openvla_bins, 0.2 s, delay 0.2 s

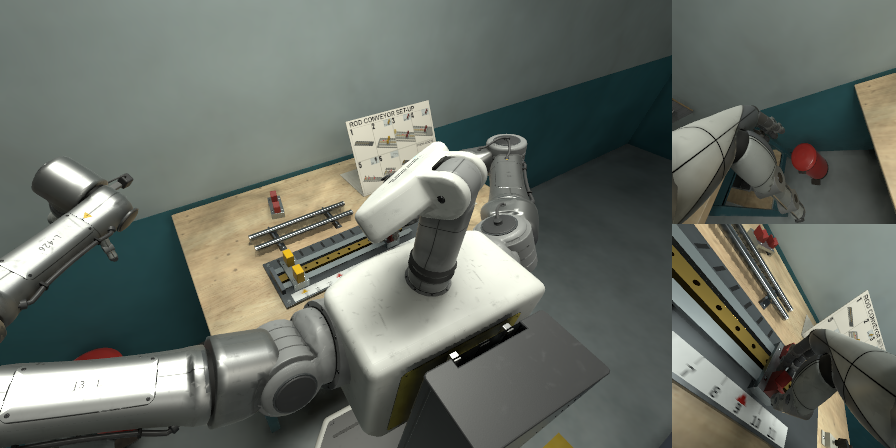R 182 29 1100, 33 57 76, -49 -58 65, 30, tips 15 28 134, 25 74 136, 8 74 135, -11 46 60. L -527 44 732, 0 75 66, 88 32 -36, 104, tips 9 10 133, 25 -112 135, 7 -113 135, -11 -113 131. Base. Camera 815, -1 -75 -66

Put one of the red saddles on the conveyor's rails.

97 141 114 128 128 128 38 128 128 128 128 128 128 128 128 128 128 128 128 128 128 128 128 128 128 255 128 128 128 128 128 128 128 128 128 128 128 128 128 128 128
